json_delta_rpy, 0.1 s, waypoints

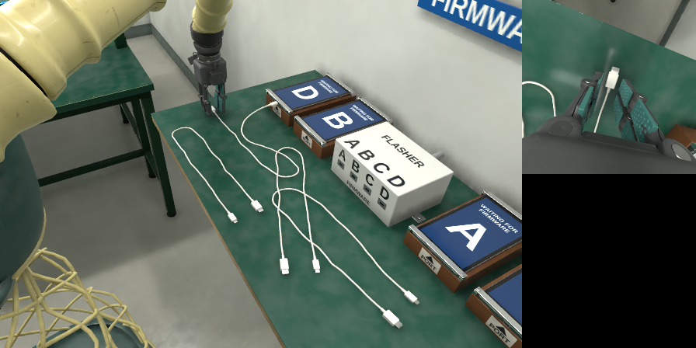R 715 206 847, 0 0 -100, 98 -17 0, 30. Base. Camera 158 -675 1503, 48 57 -67, 76 -65 0

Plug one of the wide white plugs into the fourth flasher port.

{"arm": {"position": {"x": 0.8, "y": 0.7, "z": -8.7}, "rotation": {"roll": -0.2, "pitch": -0.5, "yaw": -0.5}}, "base": {"forward": -0.2, "left": 0.0, "turn_left": 0.0}}
